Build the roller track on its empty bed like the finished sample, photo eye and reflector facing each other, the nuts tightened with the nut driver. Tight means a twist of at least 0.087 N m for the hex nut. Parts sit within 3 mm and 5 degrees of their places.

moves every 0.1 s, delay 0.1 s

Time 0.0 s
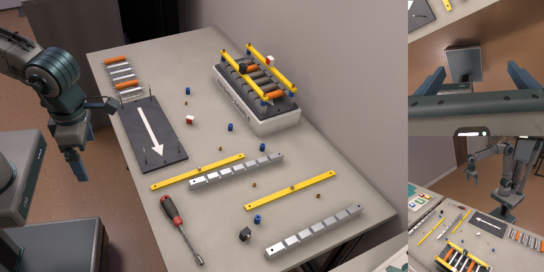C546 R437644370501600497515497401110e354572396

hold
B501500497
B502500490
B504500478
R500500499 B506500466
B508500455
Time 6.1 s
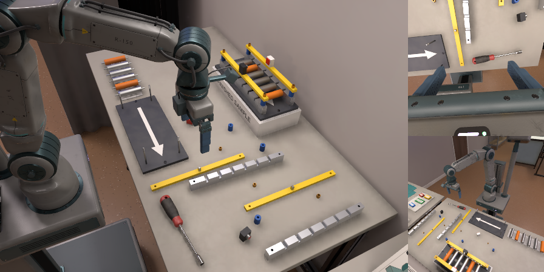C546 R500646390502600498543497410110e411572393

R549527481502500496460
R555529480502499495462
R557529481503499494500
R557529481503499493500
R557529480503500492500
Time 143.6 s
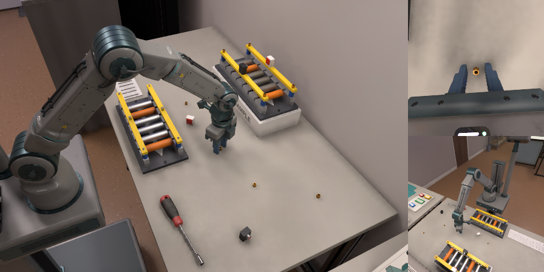C546 R517712438501600503561497579030e456597406

R500500499500500500470
hold
hold
hold
hold
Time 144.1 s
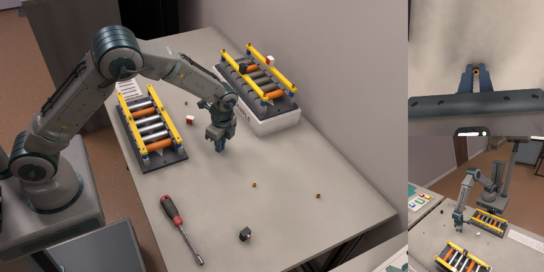C546 R517712438501600503561497579009e456597406

hold
R497492500500497500500
R491482499500493500500
R480470496500485500500
R470464494500478500500
R462460493500471500500
R457459492500468501500
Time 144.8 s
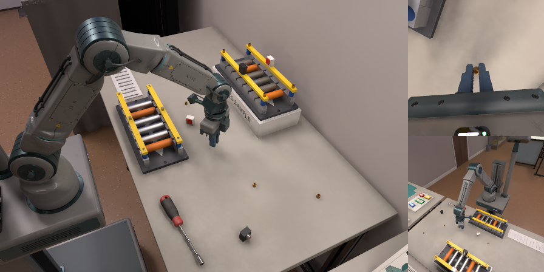C546 R510701436501600504544496590009e448590402

R453460492500466501500
R452462492500467501500
R456470493500471500500
R464480494500478500500
R478496496500488501500
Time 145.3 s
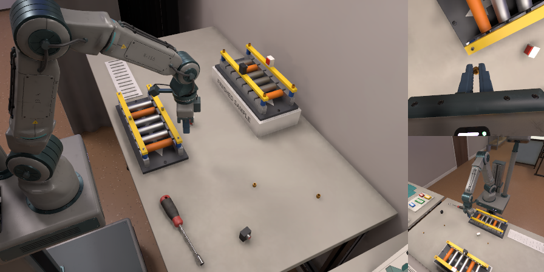C546 R487682432499600504490496599009e423576395

R491507497
R499509499500499501500
R500504500
hold
hold
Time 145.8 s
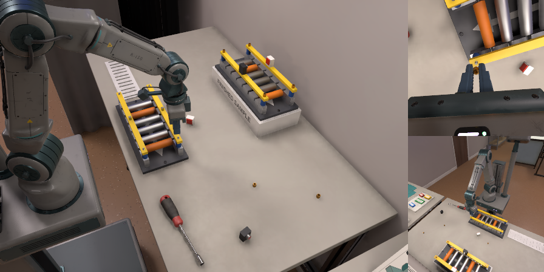C546 R481683430498600503479496598009e418574394

R502509500
R504517500499500500500
R504520500
R502515500
R499509499
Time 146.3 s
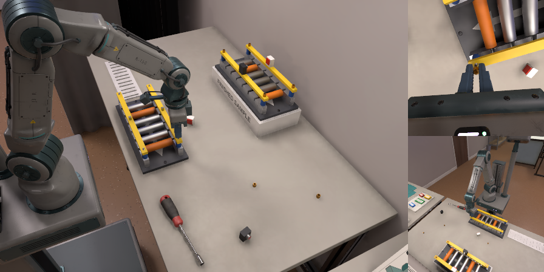C546 R483688431498600502479497598009e423576395

hold
R499503499500500500500
hold
hold
R500499500
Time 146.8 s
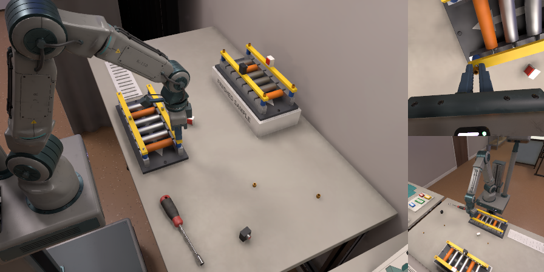C546 R483690431499600503479497598009e423576395

R500495500
R500494501
hold
hold
hold
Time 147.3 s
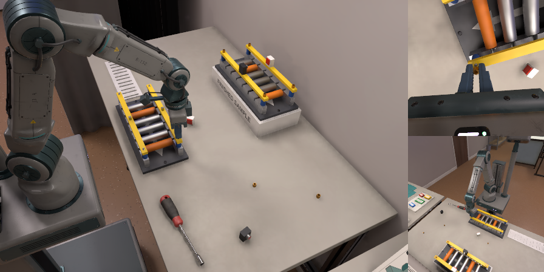C546 R482688431499600503479497598009e422576395

R499505500
R498509500
hold
hold
R499501500
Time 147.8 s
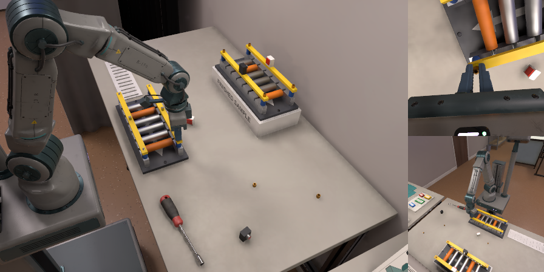C546 R482690431499600503479497598009e423576395

hold
R499501500500504501500
R500501500500523501500
R500501501500545500500
R500502501500558500500
R500502501500561500500
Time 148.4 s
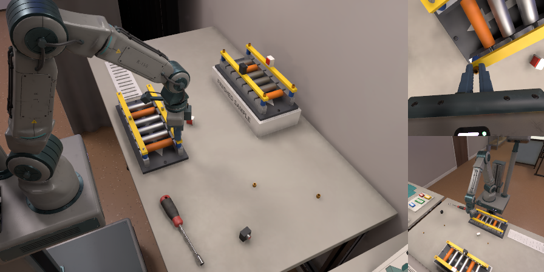C546 R482690431499600503509497600009e423576396

R500502501500561500500
R500502501500560500500
R500502501500560500500
R500502501500561500500
R501502501500561500500
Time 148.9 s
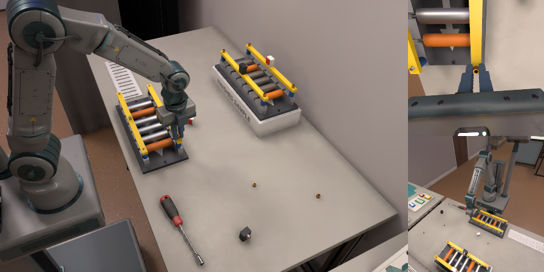C546 R482690432503600502591497541009e422576399

R501502501500561500500
R501502501500561500500
R501502501500561500500
R501502501500560500500
R501502501501561500500
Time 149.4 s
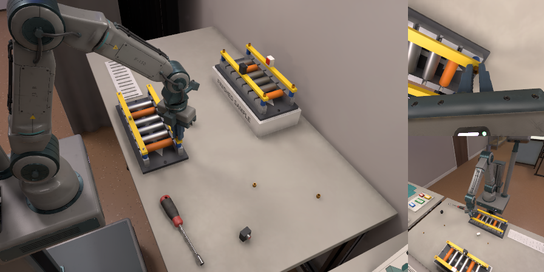C546 R483690432503600498580497440009e421576402

R501502500500561499500
R501502500500561499500
R501502500500560500500
R500502500500561500500
R500502500500561500500
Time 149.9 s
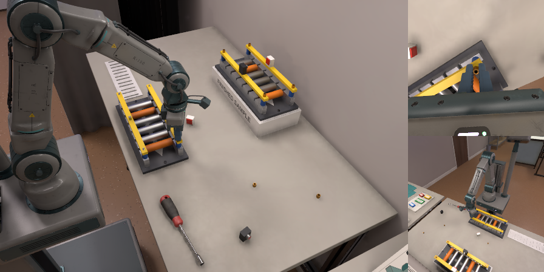C546 R484690432500600496487497401009e419576405

R500502500500561499500
R500502500500560499500
R500502500500561500500
R499502500500561500500
R499502500500561500500
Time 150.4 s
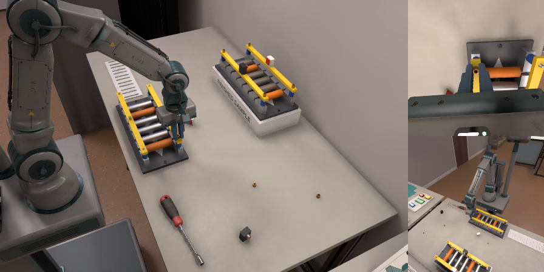C546 R484690431497600498407497463009e418576408

R499501500500561500500
R499501501500561500500
R499500501500560500500
R499499501500556500500
R500498501500537500500
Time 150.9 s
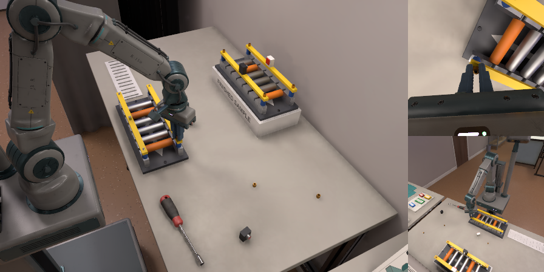C546 R483690430497600501422497563009e417576411

R500498501500516500500
hold
hold
R500500500
hold
hold
